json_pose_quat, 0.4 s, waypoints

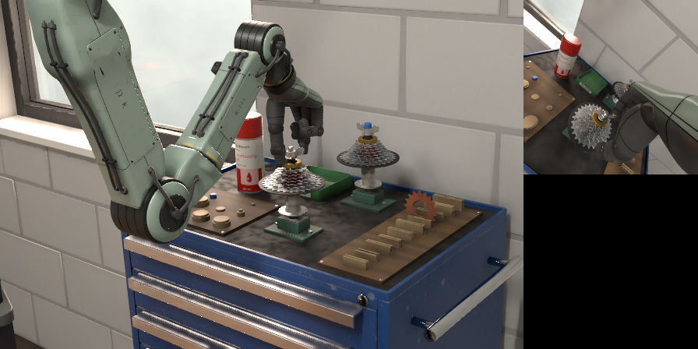R 534 230 170, 0 0 -100, 87 50 0, 39, tips 19 16 148, 18 97 150, 8 53 90, -13 48 79. Base. Camera -190 -1109 656, 42 85 -33, 89 -45 -5
{"arm": {"position": [0.534, 0.230, 0.170], "rotation": [0.002, -0.500, -0.866, 0.002], "gripper": 0.039, "thumb": [0.019, 0.016, 0.148], "index": [0.018, 0.097, 0.150], "middle": [0.008, 0.053, 0.090], "ring": [-0.013, 0.048, 0.079]}, "base": [0.000, 0.000, 0.000]}

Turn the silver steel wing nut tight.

{"arm": {"position": [0.528, 0.220, 0.170], "rotation": [0.002, -0.501, -0.865, 0.003], "gripper": 0.038, "thumb": [0.020, 0.017, 0.148], "index": [0.020, 0.094, 0.150]}}
